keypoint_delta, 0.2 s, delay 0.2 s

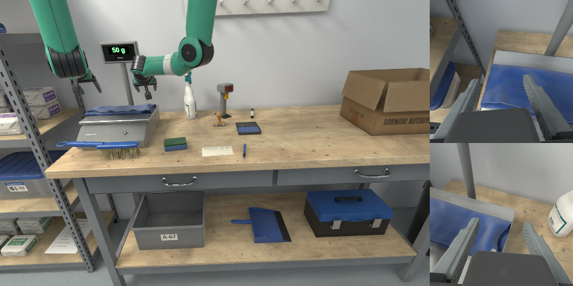R -321 232 1032, -23 51 83, 96 1 26, 62. L -577 231 1030, -19 68 71, 96 0 27, 62. Base. Camera 1355, -2 45 89, 100 4 0

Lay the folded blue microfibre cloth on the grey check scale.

R502499495499494503499494504 L503497497499498502499498502 B500500500
